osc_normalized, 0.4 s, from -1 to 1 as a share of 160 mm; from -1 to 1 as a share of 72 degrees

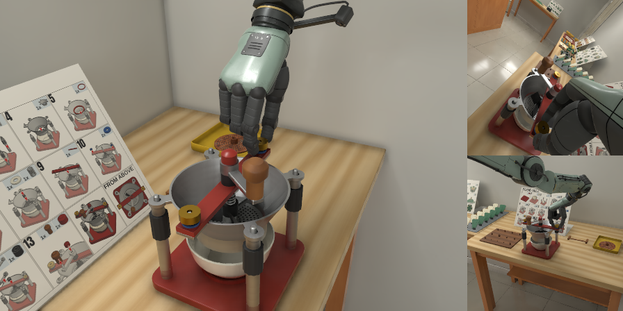R 705 -26 186, 0 0 -100, -11 99 0, 12, tips 20 35 149, 20 80 150, 8 53 89, -13 49 80. Base. Camera 387 444 482, 54 -68 -50, -79 -61 -2

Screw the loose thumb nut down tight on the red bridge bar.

[-0.004, 0.005, 0.001, 0.000, 0.001, -0.173, 1.00, 0.006, 0.041, -0.011, 0.011, -0.040, -0.005, 0.000, 0.000, -0.014, 0.000, 0.000, -0.013, 0.000, 0.000, 0.000]
